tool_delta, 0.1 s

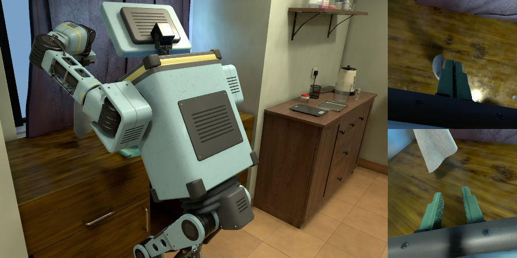R -337 489 1418, -90 44 5, 6 0 100, 30. L -529 288 1416, -31 90 29, 69 0 73, 2. Base. Camera 1399, 1 36 93, 100 -4 0

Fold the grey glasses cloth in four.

L500500500500500500501 B500500500
